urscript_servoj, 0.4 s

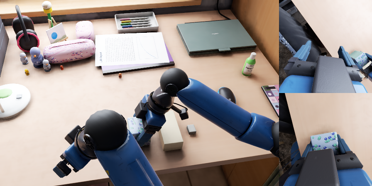R joints -13 3 109 12 -90 -30, 518 -90 795, 30 30 -90, 71 -71 0, 69. L joints -11 8 123 -5 -101 9, 552 122 912, 50 0 -87, 0 -100 0, 94. Torso joints 611. Camera 232 330 1512, 38 -57 -73, -82 -58 2
servoj([-0.2268, 0.0578, 1.8997, 0.2018, -1.5702, -0.5227]) # right
rq_move(69) # right
servoj([-0.1926, 0.1426, 2.1463, -0.0789, -1.7544, 0.1595]) # left
rq_move(0) # left
set_torso([0.611])

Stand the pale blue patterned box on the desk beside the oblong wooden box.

servoj([-0.2238, 0.0555, 1.8993, 0.2049, -1.5673, -0.5257]) # right
rq_move(25) # right
